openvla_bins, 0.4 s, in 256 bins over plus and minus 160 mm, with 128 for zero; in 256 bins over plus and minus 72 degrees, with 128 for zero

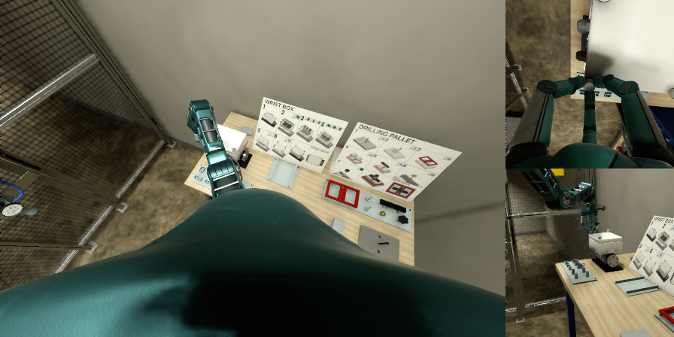R -235 -151 832, 0 45 89, 69 64 -33, 14, tips 0 -16 152, 13 7 152, -13 8 151. Base. Camera 853, 0 -45 -89

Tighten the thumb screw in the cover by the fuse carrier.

128 128 128 128 127 125 28 128 119 132 141 135 135 116 134 135 128 128 128
